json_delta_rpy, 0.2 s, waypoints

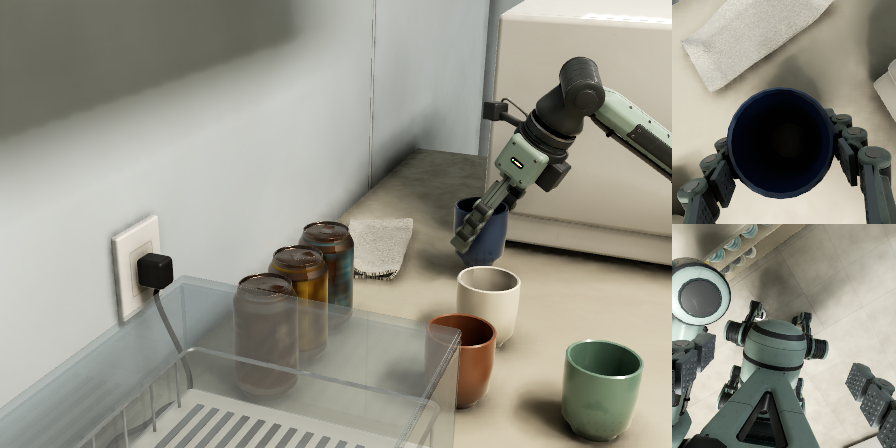R 407 15 223, 0 0 -100, 0 -100 0, 116. L 633 474 68, 42 25 -87, 50 -86 0, 68. Camera -254 1060 491, 85 -36 -37, -39 -92 1

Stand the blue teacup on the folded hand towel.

{"right": {"position": {"x": -0.1, "y": -0.1, "z": 0.0}}, "left": {"position": {"x": 66.0, "y": 50.8, "z": 13.1}, "rotation": {"roll": 0.6, "pitch": -1.2, "yaw": 0.1}, "grip": 0.45}}
